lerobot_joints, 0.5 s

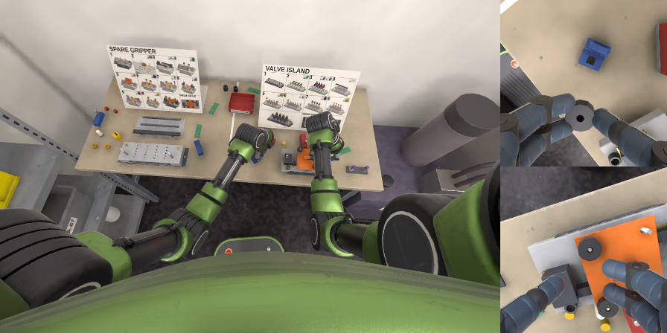R joints 6 4 92 -40 -104 -83, 464 -332 130, 0 0 -100, 35 94 0, 32, tips 0 -25 145, 12 24 147, -12 24 147. L joints -34 11 85 10 -56 164, 504 -83 133, 0 0 -100, 68 -73 0, 14, tips 0 15 145, 12 -16 147, -12 -15 146. Torso joints 844. Base. Head -4 67. Camera 92 -6 965, 39 -3 -92, -7 -100 0
{"right_j1.pos": 6.3, "right_j2.pos": 4.1, "right_j3.pos": 92.2, "right_j4.pos": -39.7, "right_j5.pos": -103.6, "right_j6.pos": -83.2, "right_grip.pos": 25, "right_thumb_x.pos": 0.0, "right_thumb_y.pos": -24.9, "right_thumb_z.pos": 145.4, "right_index_x.pos": 11.5, "right_index_y.pos": 24.1, "right_index_z.pos": 146.5, "right_middle_x.pos": -11.5, "right_middle_y.pos": 23.9, "right_middle_z.pos": 147.0, "left_j1.pos": -33.9, "left_j2.pos": 10.6, "left_j3.pos": 84.6, "left_j4.pos": 10.2, "left_j5.pos": -56.3, "left_j6.pos": 163.9, "left_grip.pos": 11, "left_thumb_x.pos": 0.0, "left_thumb_y.pos": 15.3, "left_thumb_z.pos": 145.0, "left_index_x.pos": 11.5, "left_index_y.pos": -15.5, "left_index_z.pos": 146.8, "left_middle_x.pos": -11.5, "left_middle_y.pos": -15.3, "left_middle_z.pos": 146.2, "t1.pos": 843.6, "forward.pos": 0.0, "left.pos": 0.0, "turn_left.pos": 0.0, "pan.pos": -4.1, "tilt.pos": 66.7}

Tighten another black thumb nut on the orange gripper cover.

{"right_j1.pos": 6.2, "right_j2.pos": 4.1, "right_j3.pos": 92.3, "right_j4.pos": -39.8, "right_j5.pos": -103.7, "right_j6.pos": -83.1, "right_grip.pos": 25, "right_thumb_x.pos": 0.0, "right_thumb_y.pos": -24.9, "right_thumb_z.pos": 145.4, "right_index_x.pos": 11.5, "right_index_y.pos": 24.3, "right_index_z.pos": 146.9, "right_middle_x.pos": -11.5, "right_middle_y.pos": 24.2, "right_middle_z.pos": 147.0, "left_j1.pos": -33.8, "left_j2.pos": 10.5, "left_j3.pos": 84.7, "left_j4.pos": 10.3, "left_j5.pos": -56.3, "left_j6.pos": 163.8, "left_grip.pos": 0, "left_thumb_x.pos": 0.0, "left_thumb_y.pos": -0.2, "left_thumb_z.pos": 138.5, "left_index_x.pos": 11.5, "left_index_y.pos": -0.5, "left_index_z.pos": 140.8, "left_middle_x.pos": -11.5, "left_middle_y.pos": -2.3, "left_middle_z.pos": 141.2, "t1.pos": 843.6, "forward.pos": -30.6, "left.pos": -128.2, "turn_left.pos": 3.0, "pan.pos": -4.1, "tilt.pos": 66.7}
